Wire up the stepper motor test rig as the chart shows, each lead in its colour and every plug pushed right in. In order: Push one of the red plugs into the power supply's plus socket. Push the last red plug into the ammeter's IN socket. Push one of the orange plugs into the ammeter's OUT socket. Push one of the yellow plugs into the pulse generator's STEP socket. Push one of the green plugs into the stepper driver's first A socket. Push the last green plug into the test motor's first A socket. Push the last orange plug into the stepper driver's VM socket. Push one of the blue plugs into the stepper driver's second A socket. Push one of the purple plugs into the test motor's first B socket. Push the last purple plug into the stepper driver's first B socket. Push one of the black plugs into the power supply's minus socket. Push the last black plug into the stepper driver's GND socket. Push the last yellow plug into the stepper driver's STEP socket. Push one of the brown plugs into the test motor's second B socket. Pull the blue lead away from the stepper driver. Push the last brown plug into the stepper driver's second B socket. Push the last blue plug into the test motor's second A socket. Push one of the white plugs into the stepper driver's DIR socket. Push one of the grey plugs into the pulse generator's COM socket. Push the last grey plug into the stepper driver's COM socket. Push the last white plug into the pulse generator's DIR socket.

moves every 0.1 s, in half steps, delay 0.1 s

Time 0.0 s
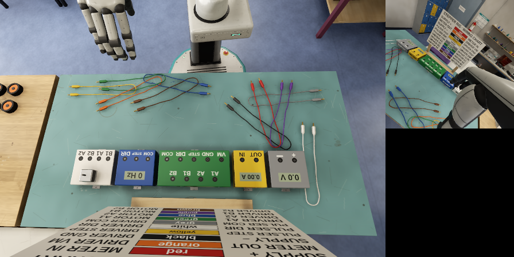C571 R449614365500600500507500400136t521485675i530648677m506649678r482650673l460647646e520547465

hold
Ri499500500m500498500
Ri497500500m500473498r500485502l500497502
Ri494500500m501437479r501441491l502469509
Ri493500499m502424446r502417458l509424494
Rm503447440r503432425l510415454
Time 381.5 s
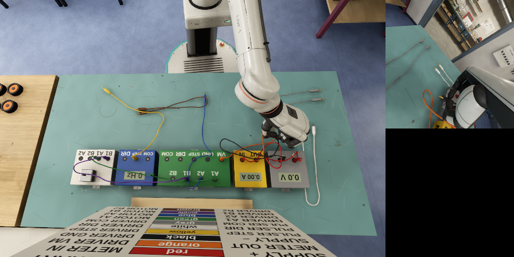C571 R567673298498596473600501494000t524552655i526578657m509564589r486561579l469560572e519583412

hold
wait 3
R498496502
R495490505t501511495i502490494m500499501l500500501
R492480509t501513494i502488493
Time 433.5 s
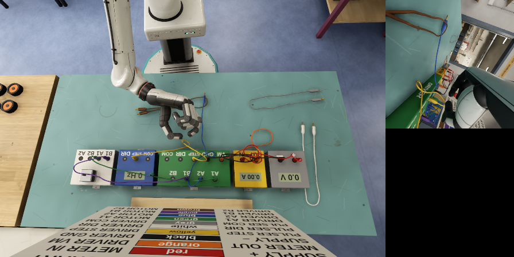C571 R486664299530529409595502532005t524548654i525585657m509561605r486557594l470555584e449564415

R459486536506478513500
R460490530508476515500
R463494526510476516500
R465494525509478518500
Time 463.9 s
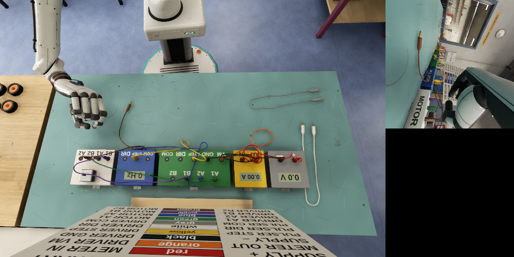C571 R404665306511534407593464498002t524550655i526584657m509562605r486557594l470555584e415576419

R536496514506514479500
R536496514506514479500
R536496512506514477500
R537496510506514477500
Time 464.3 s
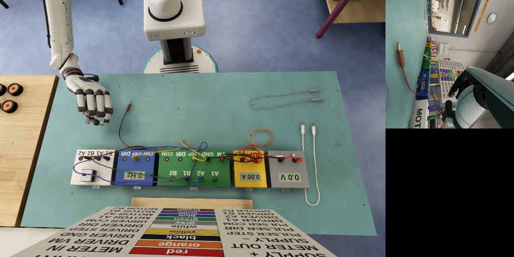C571 R411664309506538408585449485002t524550655i526584657m509562605r486557594l470555584e419571420

R537496510508514477500
R537496510508514479500
R537496508508514479500
R539498507506514477500
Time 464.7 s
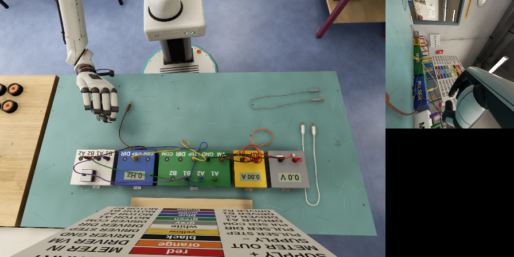C571 R419664311503543410572437472002t524550655i526584657m509562605r486557594l470555584e425567422

R539500507506514477500
R541498509508514479500
R543498509508514479500
R545500508508514479500
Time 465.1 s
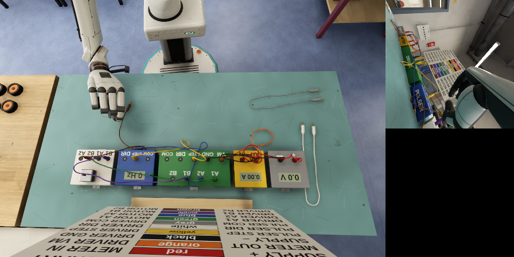C571 R428664312501548412556427461002t524550655i526584657m509562605r486557594l470555584e432564422

R548500504508514477500
R549500500508514477500
R551506498508512477500
R555506497508512477500
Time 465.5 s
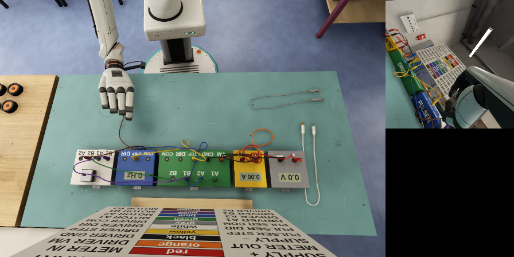C571 R438665313501554416538422450002t524550655i526584657m509562605r486557594l470555584e440561422

R560508494508512477500
R564510491508512477500
R567514487508510479500
R568520483507508481500
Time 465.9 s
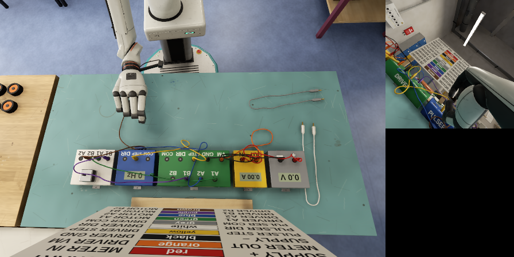C571 R452668311504559419518420442002t524550655i526584657m509562605r486557594l470555584e449561420

R566526479507506483500
R564530472504500488500
R554530471501494494500
R540530470500492498500
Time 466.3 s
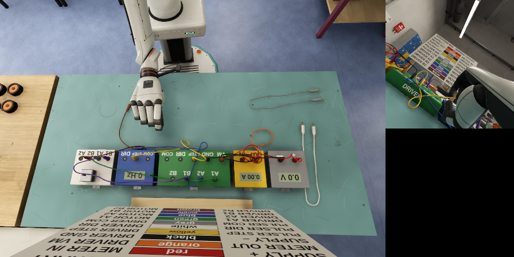C571 R466675305509562422508422438002t524550655i526584657m509562605r486557594l470555584e456565412

R527528470
R516520476498496500500
R509514483
R501506492
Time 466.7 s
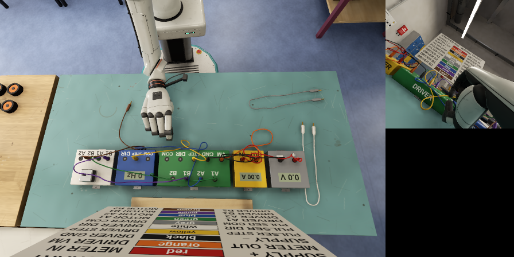C571 R472681299512562422510421439002t524550655i526584657m509562605r486557594l470555584e457571406

hold
R498498502
hold
hold
hold
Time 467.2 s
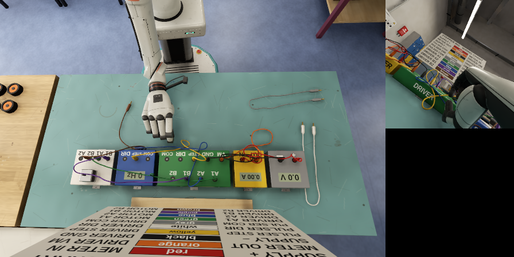C571 R472681298512562422510421439002t524550655i526584657m509562605r486557594l470555584e457571405

R498498502
hold
R498498502
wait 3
R500500500
R502500498
R503502496
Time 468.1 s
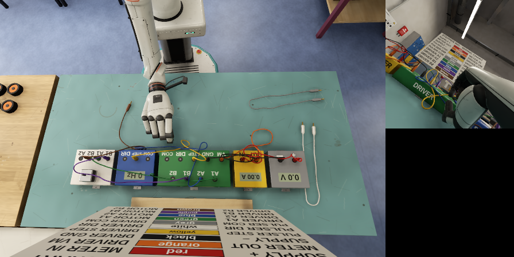C571 R472682297512562422510421439002t524550655i526584657m509562605r486557594l470555584e457572405

R501504492
R501506492
R501506492
R502506490
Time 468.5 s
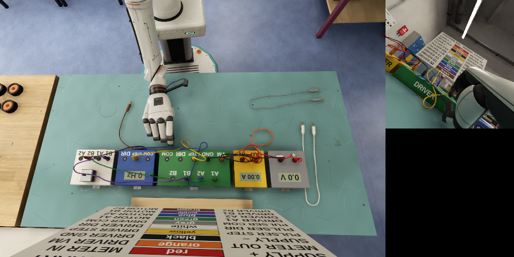C571 R473683295512562422510421439002t524550655i526584657m509562605r486557594l470555584e458573403

R502506490
R501504492
R501502494
R501502496
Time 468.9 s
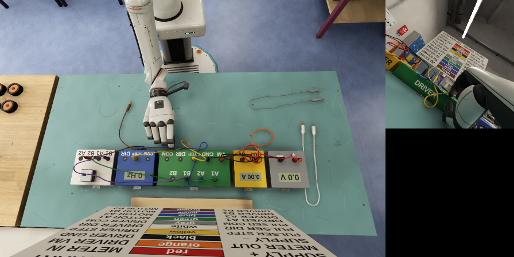C571 R473685293512562422510421439002t524550655i526584657m509562605r486557594l470555584e458575401

hold
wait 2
R498500500
R498502500t500503500i500497500
Rt500505500i500495500
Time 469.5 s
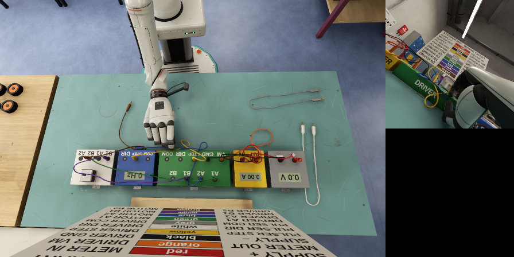C571 R473685292512562422510421439002t524550655i526584657m509562605r486557594l470555584e458576401

R500500502i500495500
Rt500504500i501495500
Rt500503500i501495500
Rt500503500i501495500
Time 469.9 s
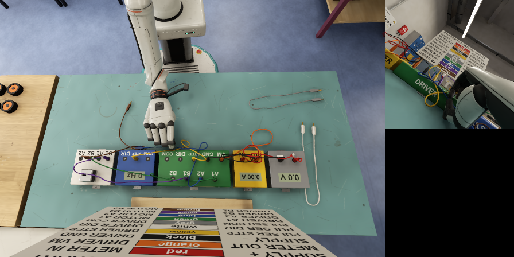C571 R473686292512562422510421439000t524555655i526578657m509562605r486557594l470555584e458576400

Rt500504500i500495499
Rt500504500i500495499
Rt500505500
Rt500506499i500499499
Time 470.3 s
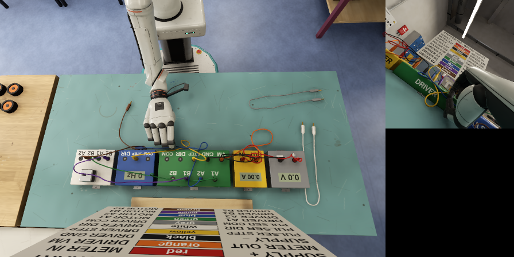C571 R473686292512562422510421439000t524558656i526575658m509562605r486557594l470555584e458576400

Rt501503498i501496497r500500499
Rt501505496i501493495m500500496r500500496l500501497
Rt501505496l501500496
Rm500500495r500500496l501501496
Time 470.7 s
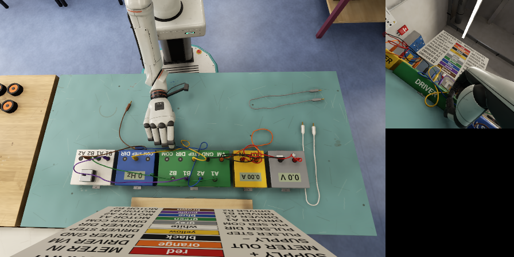C571 R473686292512562422510421439000t524558655i526575658m509562603r486558591l470556583e458576400

Rm500500495r500500496l501501496
Rr500500496
Rm500500496r500501496l500501497
Rm500500496r500501496l500501497
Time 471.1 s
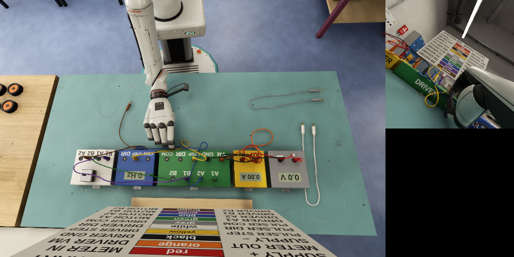C571 R473686292512562422510421439000t524558655i526575658m509562597r486557586l470557578e458576400

R499496504m500500496r500501496l500501497
R499496506m500500496r500501496l500501497
R500494510m500501496l500501497
R501492516r499502498
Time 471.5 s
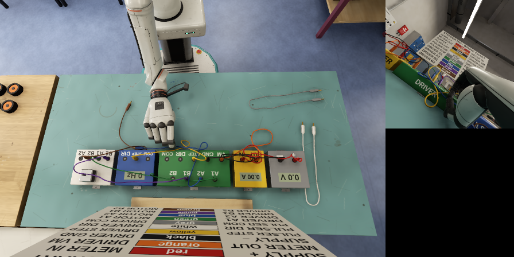C571 R473685293512562422510421439000t524558655i526575658m510562592r486559582l470558574e458575401

R503490521m500502498r499502498l500501499
R505492521
R507492519r500501499
R507494517
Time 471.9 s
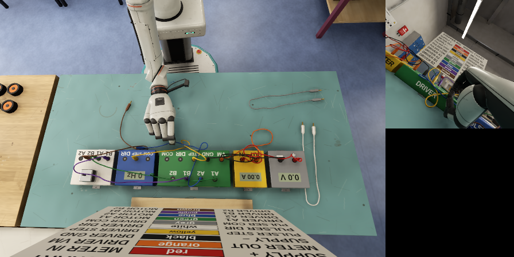C571 R474684297512561422510421439000t524558655i526575658m510564589r486560580l469560572e459573403

R504496511
R499498504
hold
hold
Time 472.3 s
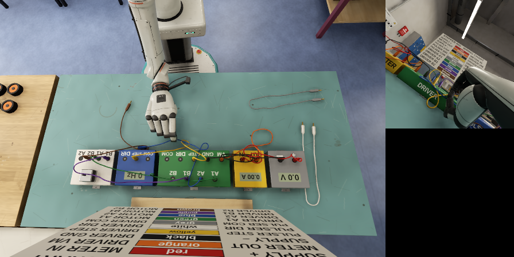C571 R475683299512562422510421439000t524558655i526575658m510564589r486561580l469560572e459573404

hold
R501494508502498500500
R503492517504498499500
R504492525507496497500
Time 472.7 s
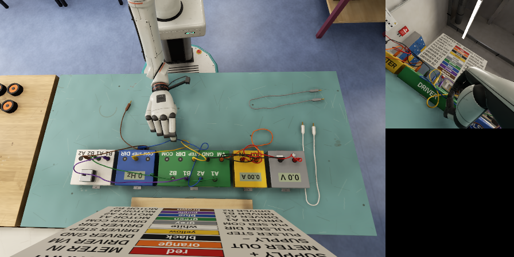C571 R475683300513562423510422439000t524558655i526575658m510564589r486561580l469560572e459571405

R505494531509494495500
R504492535511494496500
R507492540515492494500
R509494540517490495500
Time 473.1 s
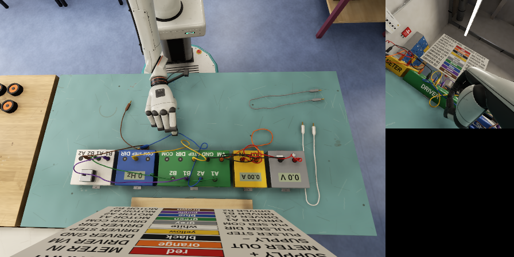C571 R477682307518567428510426433000t524558655i526575657m510564589r486561580l469560572e457566412

R511494540517490497500
R513494541517490497500
R516494539517490497500
R519494534516488499500
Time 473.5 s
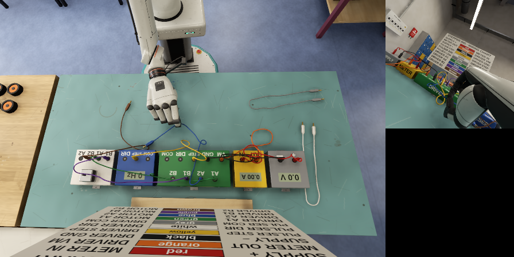C571 R480682316525575439513435425000t524558655i526575657m510564589r486561580l469560572e457560421

R523496530518486501500
R524498528518486503500
R526500527518486503500
R528500525517486505500
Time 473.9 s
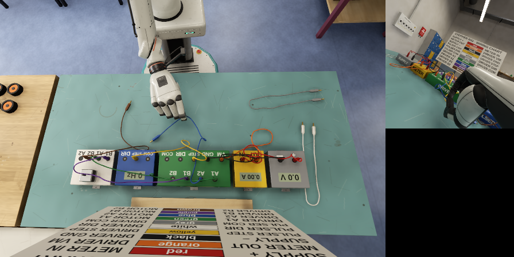C571 R486682323529582452522445419000t524558655i526575657m510564589r486561580l469560572e457556428

R533500522515484509500
R537498518514484511500
R540498517514484511500
R540500515510484512500
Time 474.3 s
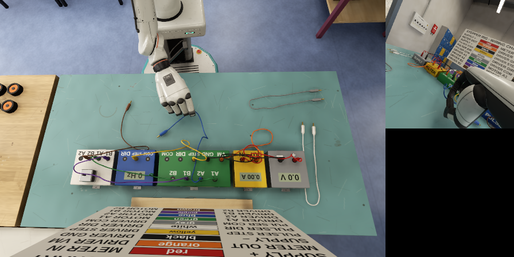C571 R494683328528589465534457417000t524558655i526575657m510564589r486561580l469560572e460553433

R542502513510484512500
R545502512508484513500
R543502511506484513500
R543500509506486513500
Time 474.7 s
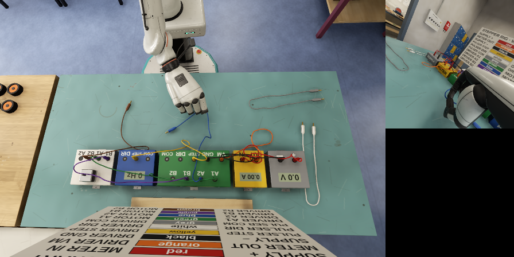C571 R503685332522594475548467419000t524558655i526575657m510564589r486561580l469560572e463553435

R544500505504486511500
R544502505502486511500
R542504505503488509500
R542502503501490504500
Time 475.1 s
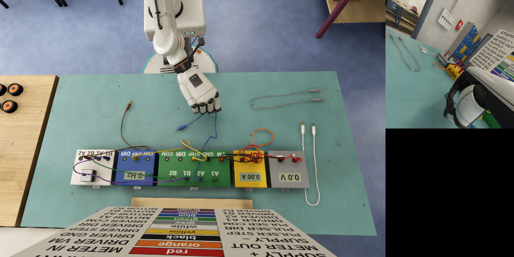C571 R512686333516597480559475424000t524558655i526575657m510564589r486561580l469560572e466553435

R540502503500490500500
R538502502498492498500
R538502500498492498500
R532502501498494498500
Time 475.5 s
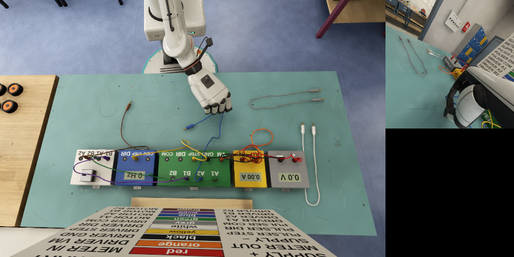C571 R522687333516597481565475428000t524558655i526575657m510564589r486561580l469560572e469555432

R526502500498494498500
R518502501
R512500500500498500500
R506498501
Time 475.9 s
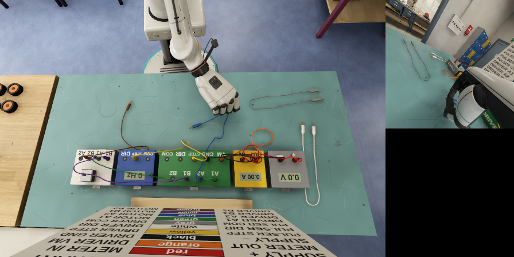C571 R527688333517597481567475430000t524558655i526575657m510564589r486561580l469560572e470555430

hold
hold
hold
R498504502
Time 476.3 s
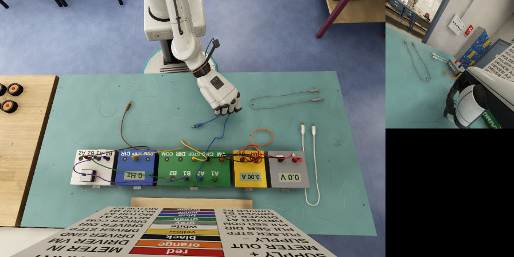C571 R528687333517597482567475430000t524558655i526575657m510564589r486561580l469560572e470555430

R498510502i501493497
R498510502t501501498i501498497m499500503r500499502l501499502
R498506500t500493499i499506499m499498509r500499505l501498505
Rt500488499i498512499m499499510r500497512l502496508
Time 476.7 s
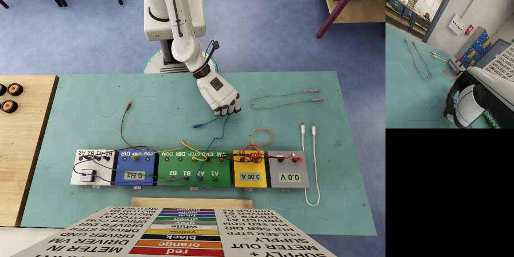C571 R528690333517597482567475430000t524557654i527576656m509563593r486560582l469558574e471556428

R498498502t500489501i498512501m500499506l501497509
R497494504i499507500m500500503
R497490504m500500503r500500503
R500480502m500500503l500500502
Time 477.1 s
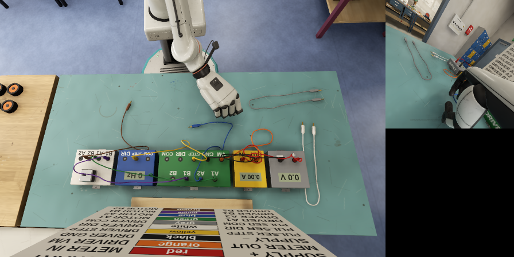C571 R527689333517597482567475430008t524546655i525588656m509562600r486557592l470555583e471556429

R500470502m500500503
R495458505m500500503
R489454506m500500503
R491472505
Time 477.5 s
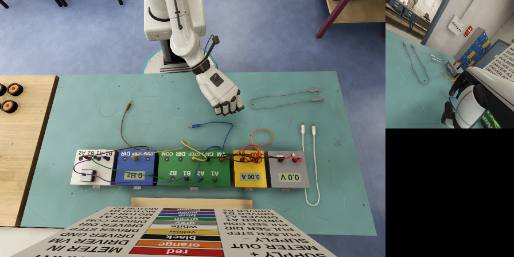C571 R527681334517597481567475430008t524546655i525588657m509562604r486557593l470555585e469553435

R495490503m500500502
hold
hold
R487494504t500502500i500497500
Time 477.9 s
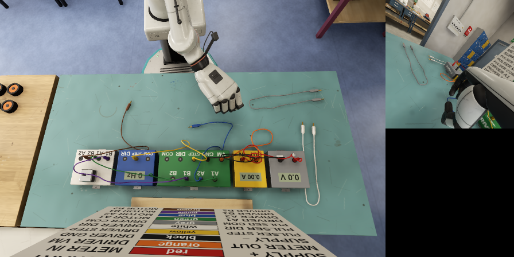C571 R526680334517597482567475430008t524546655i525588657m509562605r486557593l470555585e468553436

R472488508498500498500t500502499i500498499m500500499l500500499
R454484508t500502500i500498500m499500500l500501500
R440486506499502496500t500501499i500499499m500500499
R430490504501500494500t500503499i500497499m500500497r500500497l500501497
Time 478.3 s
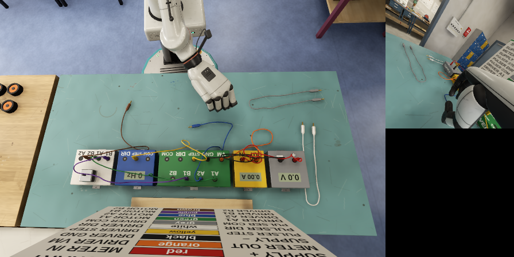C571 R517677335519596480566472430005t524548654i525586656m509562605r486557593l470556584e465551440

R422494505503498494500t500499500i500499500m500500501r500499500l500499500
R418492504503498494500t500501500i500498500m500500499r500500499l500500499
R416492506505496495500t500499501i500501501m500500502r500500502l500500502
R414494506507492497500l500500501
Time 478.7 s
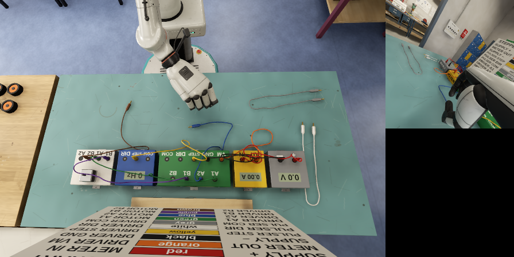C571 R500675336524595482566470431003t524549654i525585656m509561604r486557592l470556583e459551441

R414496506507490497500
R416498504509488497500
R414498504511486498500
R415502502510484500500
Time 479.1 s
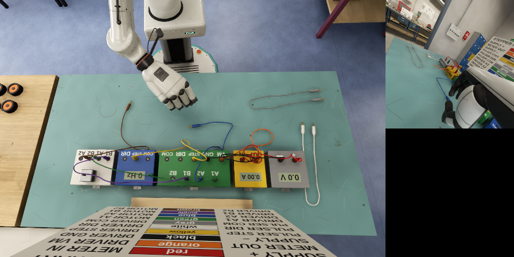C571 R482674338528595489571471436004t524548655i525586657m509561605r486557594l469556585e453553436

R413504500512482502500
R413504498513478504500
R417504500513476506500
R420506503513476508500
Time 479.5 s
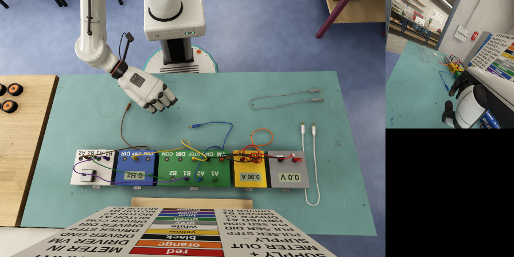C571 R463675338527596501581477446004t524548655i525586657m509561605r486557594l469556585e445557427

R420506503514476511500
R421508501514478513500
R419510501514478514500
R421514499516480515500
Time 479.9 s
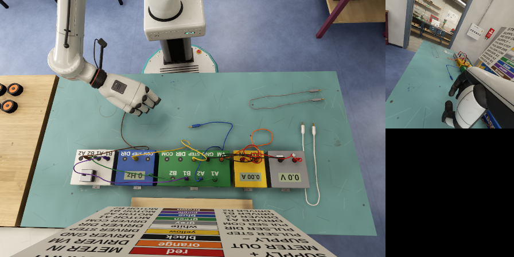C571 R445677340518597514591489459004t524548655i525586657m509561605r486557594l469556585e438564419

R425520498514484514500
R425524498512492512500
R429526500511496510500
R443530503507502505500
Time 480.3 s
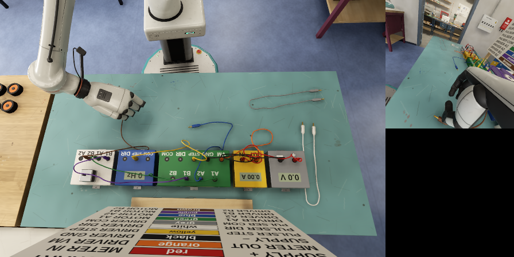C571 R428682340509597524594500466004t524548655i525586657m509561605r486557594l469556585e431572411

R459532503504506501500
R477530504502504500500
R491524503502502500500
R500514502
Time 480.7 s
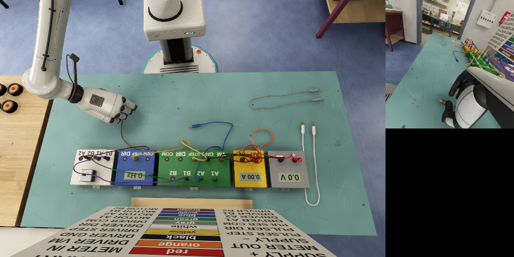C571 R422689340511596527593500463004t524548655i525586657m509561605r486557594l469556585e427577408

hold
hold
hold
hold
hold
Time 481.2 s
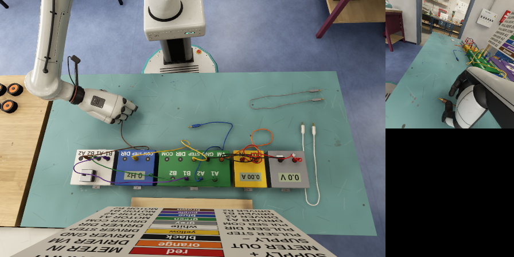C571 R422690340510596527593500463004t524548655i525586657m509561605r486557594l469556585e427577408

R502498500
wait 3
R502502502
R502506502
R500510502
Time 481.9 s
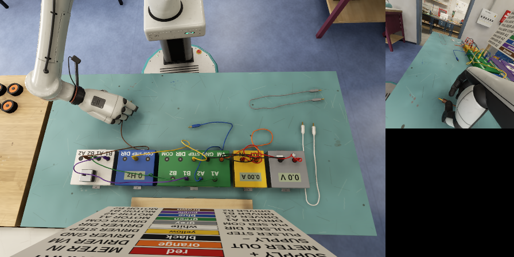C571 R422691340510596527593500463004t524548655i525586657m509561605r486557594l469556585e427578408

R498512502
R500514502
R502512502
R502510502
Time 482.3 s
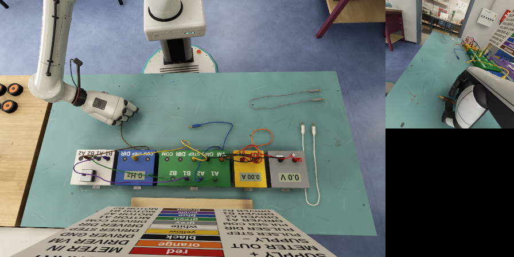C571 R422694340511596527593500463004t524548655i525586657m509561605r486557594l469556585e426579407

R500506502
R500502502
hold
Rt500503500i500497500
Rt500505500i500495500
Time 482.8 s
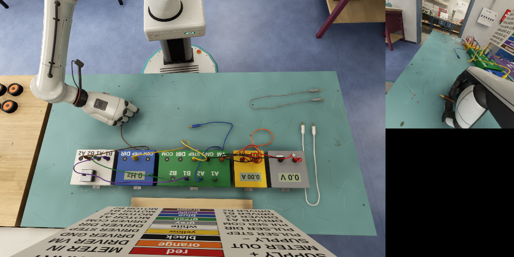C571 R422695340510596527593500463004t524549655i525586657m509561605r486557594l469556585e426579407

Ri500495500
Rt500503500i501495500
Rt500503500i501495500
Rt500503500i501494500
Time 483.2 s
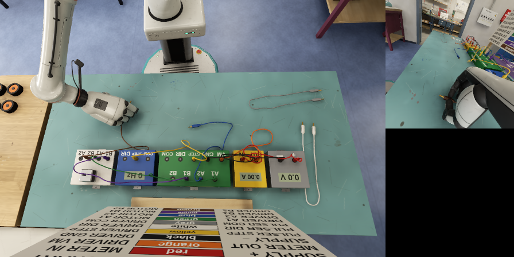C571 R422695340510596527593500463000t524553655i526580657m509561605r486557594l469556585e426579407

Rt500500499i500499499
Rt500502498i500497498m500500498r500500497l501500498
Ri500497497m500500495r500500496l501501496
Rt501504498i501496498r500500496
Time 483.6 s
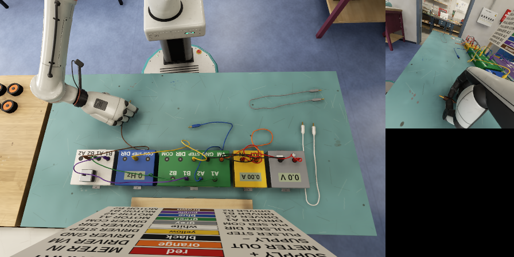C571 R422695340510596527593500463000t524553655i526578657m509562603r486557591l470556582e426579407

Rm500500495r500500496l501501496
Rm500500496r500500496l500501497
Rm500500496r500501496l500501497
Rm500500496r500501496l500501497
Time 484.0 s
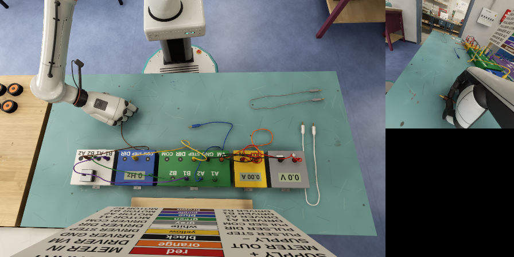C571 R422695340510596527593500463000t525553654i527578657m509562597r486557586l470557578e426579407

Rm500500496r500501496l500501497
hold
Rm500501498r499502498l500501498
hold
hold
